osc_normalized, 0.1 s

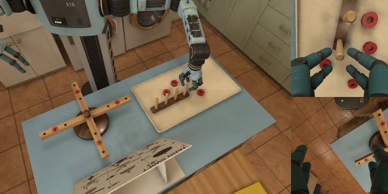R 411 -156 1106, 0 0 -100, 0 100 0, 112, tips 19 -66 131, 19 66 131, -19 66 131, -19 -66 131. L 291 583 892, 0 0 -100, -70 -71 0, 26, tips 19 21 131, 19 -21 131, -19 -21 131, -19 21 131. Base. Camera 903 401 1689, -55 -3 -83, -6 100 1

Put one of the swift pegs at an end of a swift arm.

[0.000, 0.000, 0.000, 0.000, 0.000, 0.000, -1.00, 0.000, 0.000, 0.000, 0.000, 0.000, 0.000, 0.000, 0.000, 0.000, 0.000, 0.000, 0.000, 0.003, 0.001, -0.023, 0.000, 0.000, 0.000, 0.53, 0.000, 0.000, 0.000, 0.000, 0.000, 0.000, 0.000, 0.000, 0.000, 0.000, 0.000, 0.000, 0.000, 0.000, 0.000]
